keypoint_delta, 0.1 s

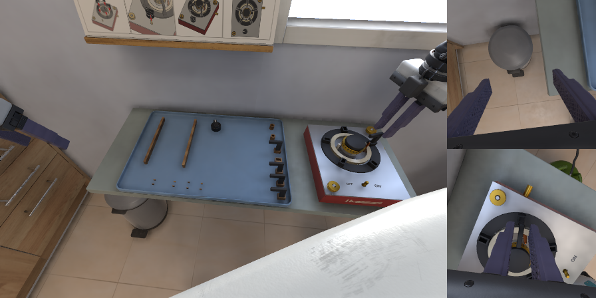R 442 392 377, 0 100 0, 23 0 -97, 22. L -447 374 316, 3 95 31, 99 0 -10, 93. Base. Head -20 52. Camera 518, 0 79 62, 100 0 0

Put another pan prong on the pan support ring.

R500491499500500500500500500 B500500500 E500500
